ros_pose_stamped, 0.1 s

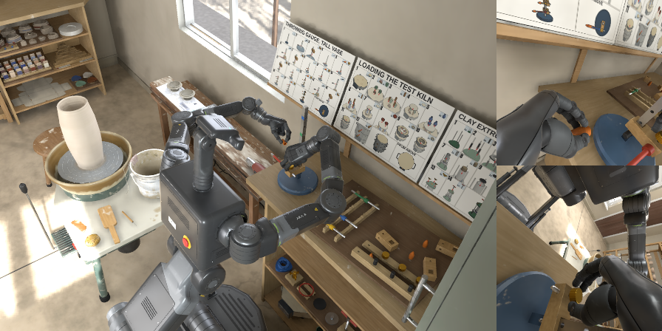R 490 71 113, 12 44 -89, -96 27 0, 23, tips 15 31 125, 24 69 125, 6 68 126, -10 40 66, -21 39 60. L 579 231 103, -22 -78 -58, -96 28 0, 9, tips 15 -35 124, 24 -58 125, 6 -61 126, -10 -42 59, -21 -40 54. Base. Camera -438 -893 1315, 44 60 -67, 81 -59 0
right_pose: {position: {x: 0.4897, y: 0.0711, z: 0.1134}, orientation: {x: -0.587, y: 0.774, z: 0.143, w: 0.188}}
right_gripper: {position: 0.0230}
right_thumb: {thumb_x: 0.0149, thumb_y: 0.0306, thumb_z: 0.1247}
right_index: {index_x: 0.0237, index_y: 0.0688, index_z: 0.1254}
right_middle: {middle_x: 0.0059, middle_y: 0.0684, middle_z: 0.1256}
right_ring: {ring_x: -0.0095, ring_y: 0.0400, ring_z: 0.0660}
right_little: {little_x: -0.0211, little_y: 0.0389, little_z: 0.0600}
left_pose: {position: {x: 0.5787, y: 0.2314, z: 0.1027}, orientation: {x: 0.535, y: -0.712, z: 0.276, w: 0.363}}
left_gripper: {position: 0.0089}
left_thumb: {thumb_x: 0.0153, thumb_y: -0.0353, thumb_z: 0.1244}
left_index: {index_x: 0.0238, index_y: -0.0576, index_z: 0.1249}
left_middle: {middle_x: 0.0059, middle_y: -0.0607, middle_z: 0.1256}
left_ring: {ring_x: -0.0101, ring_y: -0.0418, ring_z: 0.0594}
left_little: {little_x: -0.0214, little_y: -0.0404, little_z: 0.0537}
base: {forward: 0.0000, left: 0.0000, turn_left: 0.000}

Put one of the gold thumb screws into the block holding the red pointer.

right_pose: {position: {x: 0.4900, y: 0.0719, z: 0.1132}, orientation: {x: -0.560, y: 0.795, z: 0.136, w: 0.193}}
right_gripper: {position: 0.0046}
right_thumb: {thumb_x: 0.0159, thumb_y: 0.0406, thumb_z: 0.1217}
right_index: {index_x: 0.0227, index_y: 0.0638, index_z: 0.1243}
right_middle: {middle_x: 0.0059, middle_y: 0.0634, middle_z: 0.1236}
right_ring: {ring_x: -0.0095, ring_y: 0.0400, ring_z: 0.0630}
right_little: {little_x: -0.0211, little_y: 0.0389, little_z: 0.0580}
left_pose: {position: {x: 0.5787, y: 0.2318, z: 0.1028}, orientation: {x: 0.535, y: -0.712, z: 0.276, w: 0.363}}
left_gripper: {position: 0.0000}
left_thumb: {thumb_x: 0.0148, thumb_y: -0.0414, thumb_z: 0.1226}
left_index: {index_x: 0.0235, index_y: -0.0562, index_z: 0.1249}
left_middle: {middle_x: 0.0058, middle_y: -0.0566, middle_z: 0.1242}
left_ring: {ring_x: -0.0103, ring_y: -0.0417, ring_z: 0.0586}
left_little: {little_x: -0.0209, little_y: -0.0404, little_z: 0.0537}
